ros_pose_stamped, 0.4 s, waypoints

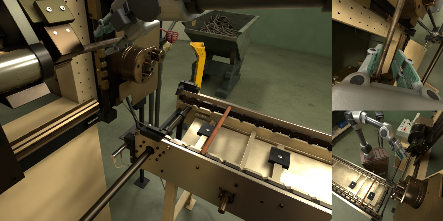R 745 244 1339, 68 43 -59, -42 -43 -80, 36. Camera 197 264 1486, 79 -26 -55, -27 -96 6
pose: {position: {x: 0.7451, y: 0.2441, z: 1.3389}, orientation: {x: -0.810, y: 0.374, z: -0.243, w: 0.380}}
gripper: {position: 0.0365}

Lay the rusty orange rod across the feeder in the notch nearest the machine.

pose: {position: {x: 0.7573, y: 0.1218, z: 1.2527}, orientation: {x: -0.815, y: 0.379, z: -0.240, w: 0.368}}
